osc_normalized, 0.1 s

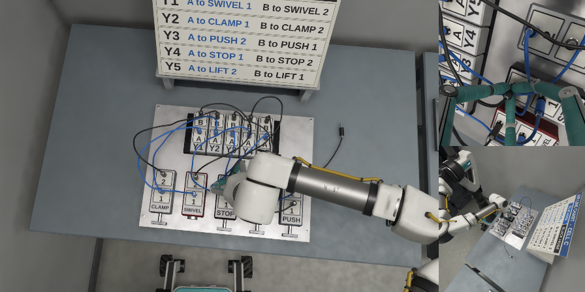R 472 -85 63, 29 16 -94, -93 28 -24, 6, tips 0 -9 197, 6 3 197, -11 4 198. Base. Camera 310 -67 1083, 24 1 -97, 2 -100 -1

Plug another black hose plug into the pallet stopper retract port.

[0.001, 0.006, 0.018, 0.000, 0.000, 0.000, 0.77, 0.000, -0.006, 0.000, 0.010, 0.010, 0.004, -0.006, 0.006, 0.000, 0.000, 0.000, 0.000]
